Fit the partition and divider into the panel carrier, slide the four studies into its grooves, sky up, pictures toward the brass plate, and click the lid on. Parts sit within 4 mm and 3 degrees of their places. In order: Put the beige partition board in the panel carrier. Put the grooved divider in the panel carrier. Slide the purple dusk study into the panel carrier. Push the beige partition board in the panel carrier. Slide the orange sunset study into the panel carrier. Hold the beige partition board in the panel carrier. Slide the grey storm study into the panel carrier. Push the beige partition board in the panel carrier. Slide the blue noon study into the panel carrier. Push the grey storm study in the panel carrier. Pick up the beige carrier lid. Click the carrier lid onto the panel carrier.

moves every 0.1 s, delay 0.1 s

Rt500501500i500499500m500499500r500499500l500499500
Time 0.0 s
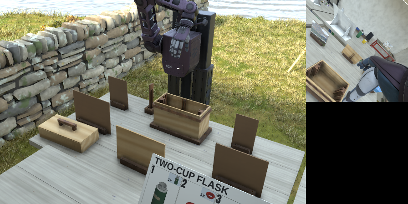C529 R535620588501600500449500414080t513490603i518589604m503590605r489590602l476588586e489570646

R500502499t500512501i500488501m500488500r500488500l500491504
R498504498t500512501i500486501e501499502
R495509496t500514500i500487500m500488500r500489500l500492504e503497505
R492514494t500512500i500489500m500488500r500489500l501487503e501498503
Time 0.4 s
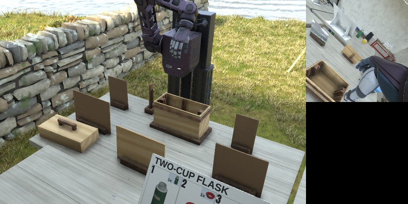C529 R534622587500600500449500414064t513501604i518576605m503579605r489579602l476580589e489570646

R489520491500501500500t500513500i500489500m500488500r500488500l501490502
R485526488t500506500i500495500m500490500r500489500
R482531485t500504500i500496500r500495500l500496500
R481533484500501500500t500505500i500497500m500499500r500497500l500496500
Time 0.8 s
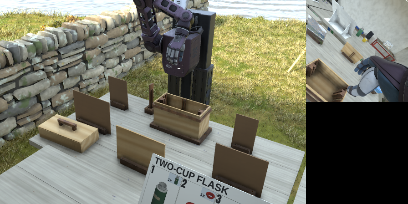C529 R528631583500600500448500414040t513513604i518566605m503565605r490565602l477569592e488571645

R480534485t501521496i500488498m500496499
R480535485t500507499i500495499m500497499
R480534485500501500500t500495500i500503500m500499500
R480535485i500506501m500502501
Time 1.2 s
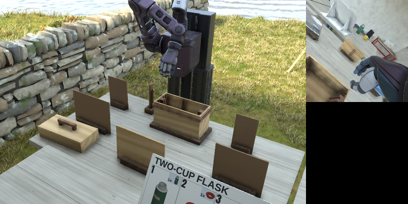C529 R520645577501600500448500415022t513525603i518558604m503562605r490564602l477565592e483575638

R480534485499501501500t500493501
R481532485499501501500m500501500
R485527487e490518484
R488522490500501500500e489517486
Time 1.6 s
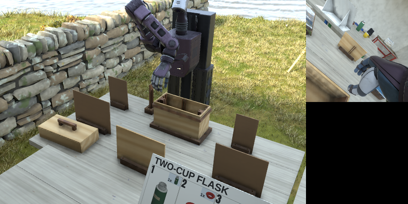C529 R511659570500600500446500416035t513516604i518563605m503563605r490564602l477565592e480582631

R491516493e491513490
R494510496e492511493
R498505498e494507496
hold
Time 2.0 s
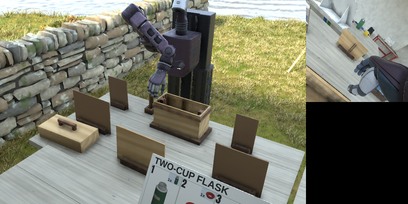C529 R508665568500600500446500416035t513515604i518563605m503563605r490564602l477565592e476588626

R501500500
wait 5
R502499500
hold
hold
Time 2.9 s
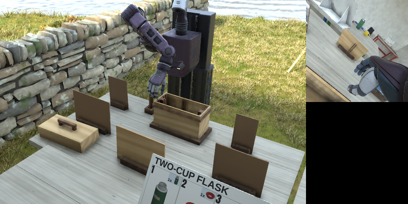C529 R508665568500600500446500416035t513515604i518563605m503563605r490564602l477565592e475589626

hold
B501501500
B508508500
B519519500
B529529500
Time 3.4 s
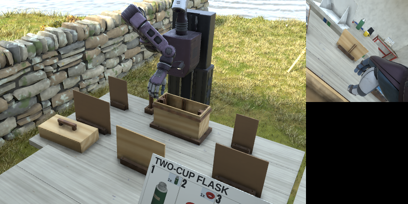C529 R508664566500600499446499416035t513515604i518563605m503563605r490564602l477565592e476589624

B534533500
B532531500
B524524500
B513513500
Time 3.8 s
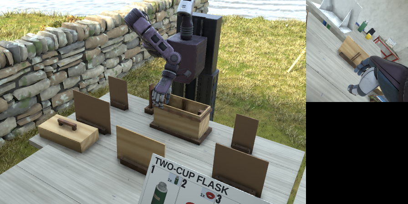C529 R513666545500600500446500416035t513515604i518563605m503563605r490564602l477565592e480589606

hold
hold
hold
R500501499
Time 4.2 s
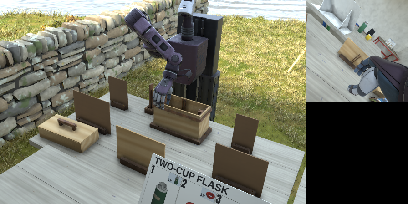C529 R514665544500600500446500416035t513515604i518563605m503563605r490564602l477565592e481588602

hold
hold
hold
R499500497
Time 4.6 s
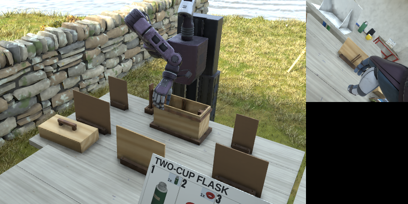C529 R514665544500600500446500416035t513515604i518563605m503563605r490564602l477565592e481589602

R496500492
R492500486
R488500479e490513493
R483501471e485521490
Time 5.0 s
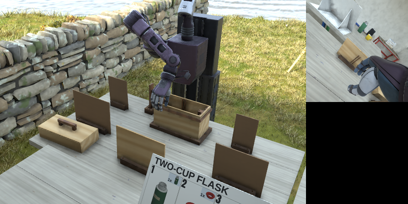C529 R511665540500600500446500416035t513515604i518563605m503563605r490564602l477565592e480590601

R479502465
R477502461
R477501459
R476501459
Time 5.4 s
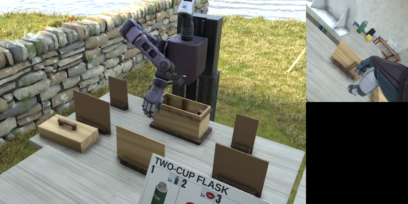C529 R502666525500600501446501416035t513515604i518563605m503563605r490564602l477565592e475598597

R476501459
R477501460
R478500462
R482499468
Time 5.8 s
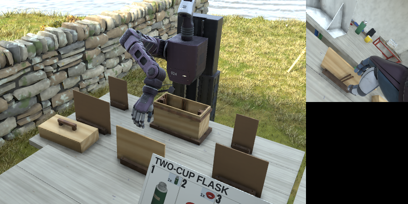C529 R492667508501600501446501416035t513515604i518563605m503563605r490564602l477565592e476608591

R486499475e507523488
R491499483e504520491
R494500489e504514494
R498500495e502507497
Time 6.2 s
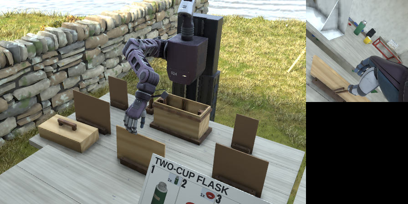C529 R485667499500600501446501416035t513515604i518563605m503563605r490564602l477565592e479617585

hold
hold
hold
R501501500
R501503500
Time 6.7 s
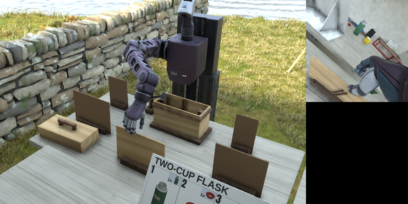C529 R485667498500600500446500416035t513515604i518563605m503563605r490564602l477565592e479619585

R501506500e497508500
R501510501e495511499
R501514501e495514499
R501516501e495515499
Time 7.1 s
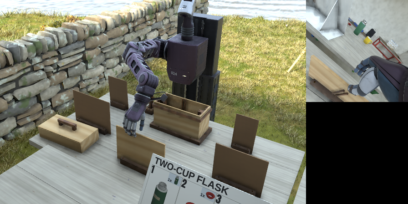C529 R485669498500600500446500416035t513515604i518563605m503563605r490564602l477565592e478622584

R501516501e496514499
R500513501e496512500
R501508501e497509500
R501505501e498507500
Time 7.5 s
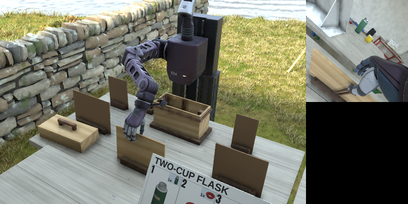C529 R485676498500600500446500416035t513515604i518563605m503563605r490564602l477565592e477627584

R501502501
hold
hold
Rt500505500i500495500m500495500r500495500l500496500
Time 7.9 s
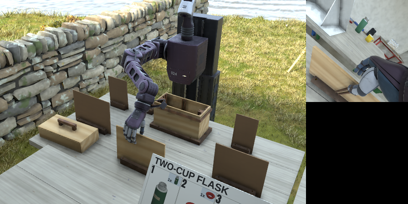C529 R485677498500600500446500416035t513515604i518563605m503563605r490564602l477565592e476629584

hold
Rt500505500i500495500m500495500r500494500l500496500
Rt500504500i500495500m500495500r500494500l500496500
Rt500504500i500495500m500495500r500494500l500496500
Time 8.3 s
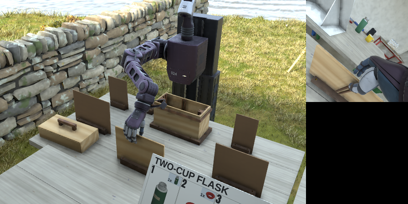C529 R485677498500600500446500416024t513521604i518557605m503558605r490557602l477561592e476629584

Rt500504500i500495500m500495500r500494500l500495500
Rt500504500i500495500m500495500r500494500l500495500
Rt500504500i500495500m500495500r500494500l500495500
Rt500504500i500495500m500495500r500494500l500494500
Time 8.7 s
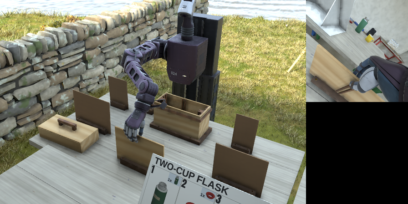C529 R485677498500600500446500416013t513525604i518551605m503552605r490550603l477555592e476629584

Rt500504500i500495500m500495500r500494500l500494500
Rt500504500i500495500m500495500r500495500l500494500
Ri500494500m500495500r500498499l500494500
Rt500509497i500496498m500498499r500497499l500494500
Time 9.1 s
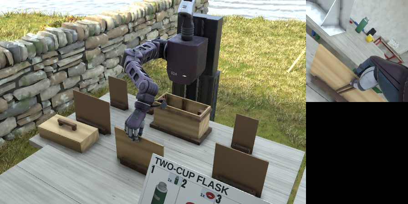C529 R485677498500600500446500416004t513528605i518545606m503545606r489544603l477547592e476629584

Rt503526487i499487493m500495496r501495498
Rt506540474i498480487m501490493r501493497
Rt507542470i497478486m501489493r502492496l502497499
Rt507541471i497478487l502495498
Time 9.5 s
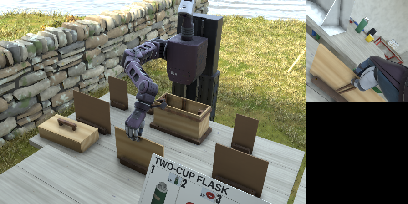C529 R485677498500600500446500416000t513531604i518543605m505544604r489544603l476544593e476629584

R501499500500500500500m499489494
Ri498477487
hold
hold
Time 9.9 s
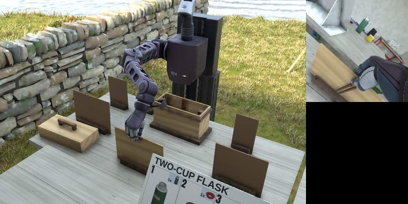C529 R485677498500600500447500415000t513531604i517543605m507543604r490543602l476543592e476629584

R501497501
R501495501
R501491501m497489494r500493497l503496498
R501487501
R501483501
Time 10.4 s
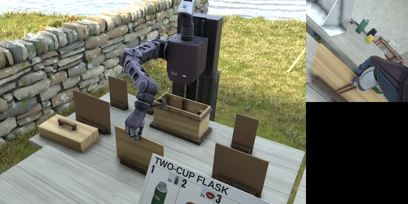C529 R485676498500600500447500415000t513531604i518543605m507543604r490543602l477543592e476628584

R501479501
R501475501r502492496l503497499
R503473503
R506473507t505539473i498473484r501496498l499500500
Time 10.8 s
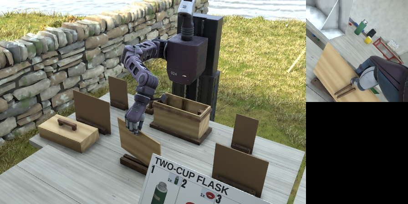C529 R485668498500600500446500416000t515533603i517545606m506543604r490540601l479540591e476624585

R509475512
R513477519i498472483r500498499e493477511
R517478525e494469514
R521480529e498463517
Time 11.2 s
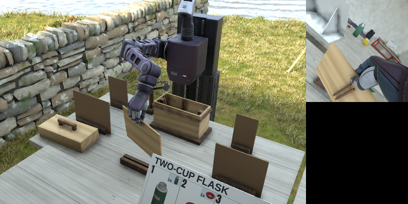C529 R488658503500600500446500416000t516533603i517546606m506543604r490539601l478540591e475617587

R521481530t503538473r501497499e501463518
R521481530e501468517
R521480530e503470517
R522481530e506471518
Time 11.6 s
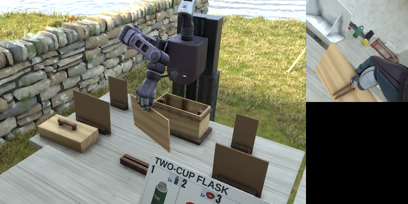C529 R497650515500600499446499416000t516533603i517546606m506543604r490539601l478540591e474602595

R523481530e507473518
R522482528e510473518
R520483526e511475518
R518484525t502538473i498472482e509479516
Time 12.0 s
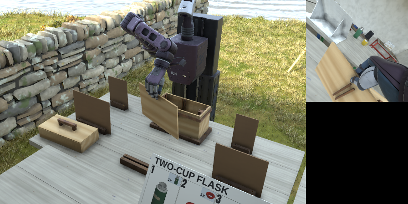C529 R505643526500600499446500416000t516533603i517546606m506543604r490539601l478540591e477591602

R516486522e509482515
R513488519e511482515
R512490516e509486513
R510492512e505491509
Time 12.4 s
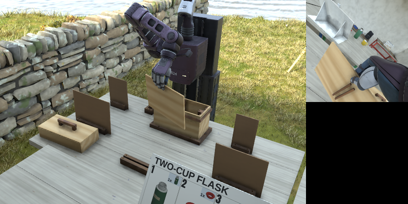C529 R512637535500600500446500416000t516533603i517546606m506543604r490539601l478540591e482582609

R508493510t502537474
R505495507
R503496504
R502498502
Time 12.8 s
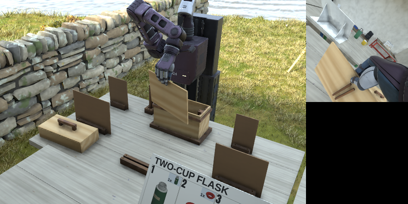C529 R515635540500600500446500416000t515533603i517546606m506543604r490539601l478540591e483579612

hold
hold
hold
B496500500
